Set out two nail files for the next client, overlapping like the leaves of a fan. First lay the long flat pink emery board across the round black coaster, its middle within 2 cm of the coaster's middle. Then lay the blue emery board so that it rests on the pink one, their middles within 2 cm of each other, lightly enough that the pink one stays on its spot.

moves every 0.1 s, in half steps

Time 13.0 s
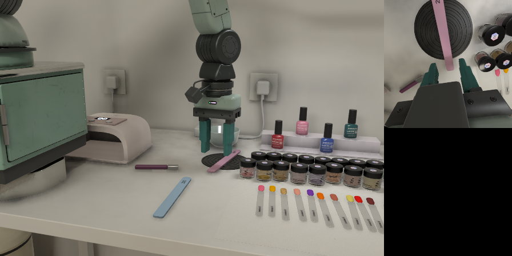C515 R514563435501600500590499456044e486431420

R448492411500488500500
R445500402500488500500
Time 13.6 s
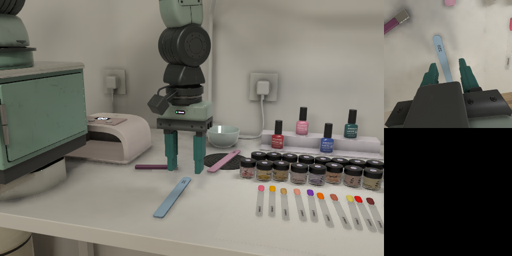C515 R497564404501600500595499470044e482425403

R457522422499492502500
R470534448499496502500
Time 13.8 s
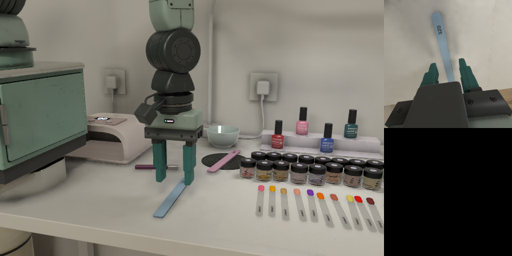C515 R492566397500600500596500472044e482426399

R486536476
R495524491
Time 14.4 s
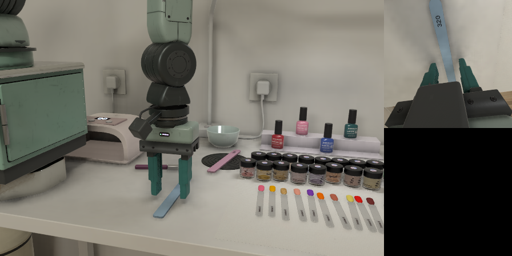C515 R491571395500600500596500472044e485430398

hold
R500510500
R499520502
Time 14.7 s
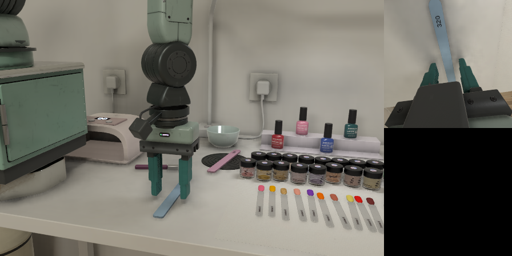C515 R491571395500600500596500472044e485431399

R499518502
R500508500
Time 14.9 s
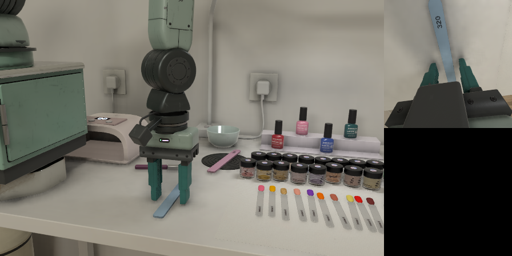C515 R491573395500600500596500472044e487433400

hold
hold
hold
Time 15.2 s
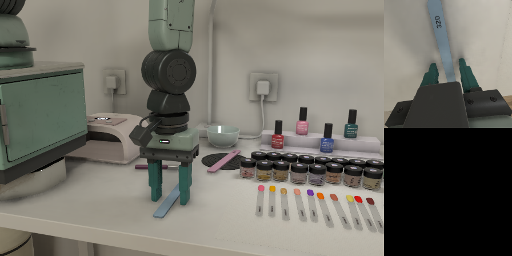C515 R491574395500600500596500472044e487434400

R498500499500498500460
R498500499500498500460
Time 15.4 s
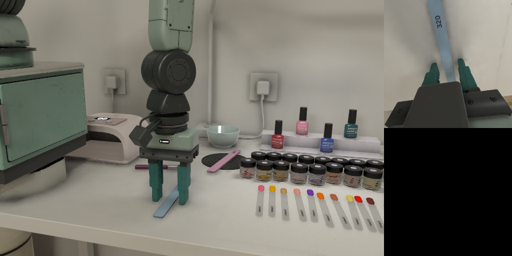C515 R491574395500600500596500473033e487434400

R500500500500500500460
hold
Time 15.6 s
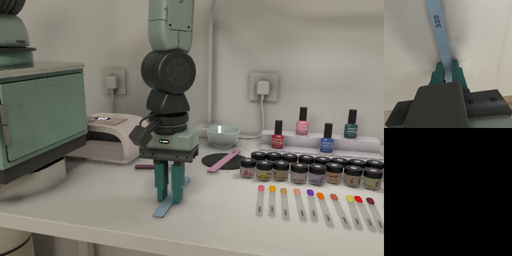C515 R491574395500600500596500473018e487434400

hold
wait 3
R500486503
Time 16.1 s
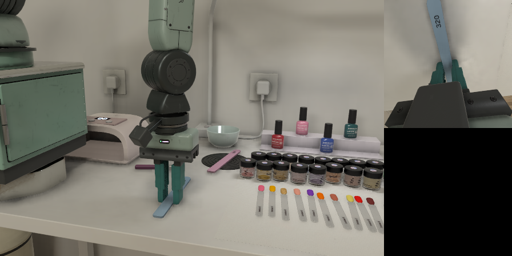C515 R491574395500600500596500473018e487434400

R502470507
R511456524500506500500
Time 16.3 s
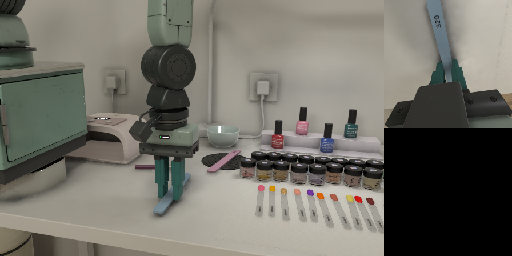C515 R491571395501600500596499473018e485431400

R524454547500514500500
R537470573502528501500
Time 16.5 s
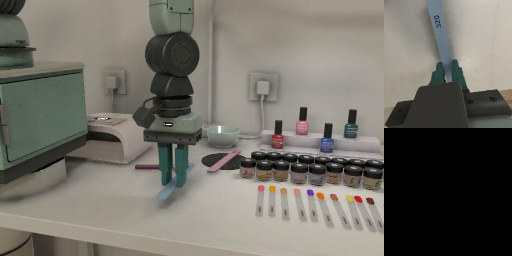C515 R494566400501600500595499468018e482426401

R549488593502542501500
R551498599500550500500
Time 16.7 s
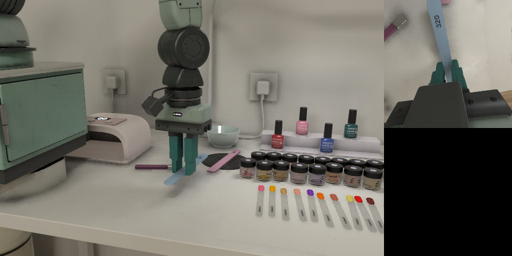C515 R499564409500600500589500455018e482426405

R553500604500550500500
R552500605500550500500
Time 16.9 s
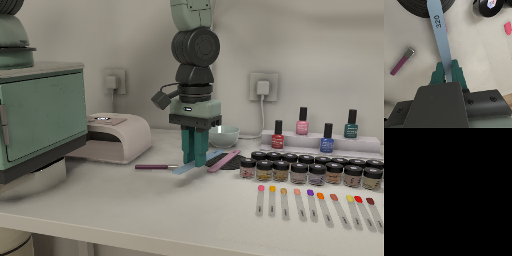C515 R504564420500600500579500439018e483427414

R552500602500550500500
R550504598501544498500
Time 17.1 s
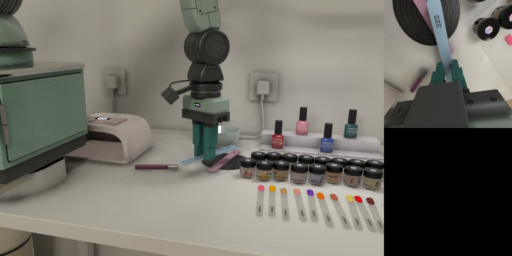C515 R510564431500600500567500425018e484429422

R546510590501534498500
R531520563500518500500
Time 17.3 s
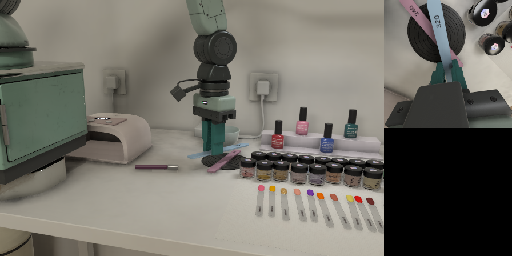C515 R514565441500600500556500417018e484431428

R519528538
R508520512
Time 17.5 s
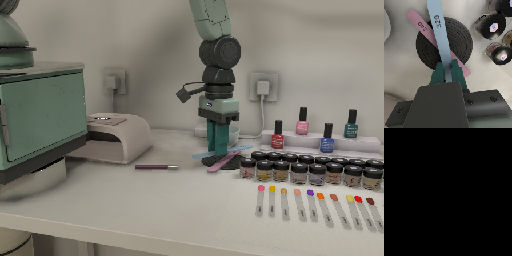C515 R516568445500600500554500416018e486435432

R505508504501500498500
hold
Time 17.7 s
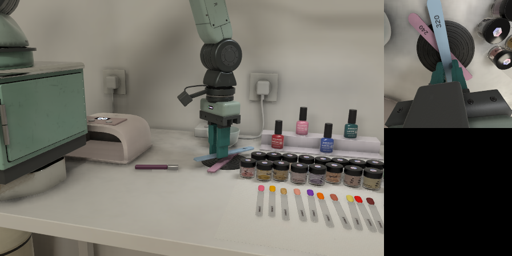C515 R517569446500600500554500416018e486436432

hold
R498510499
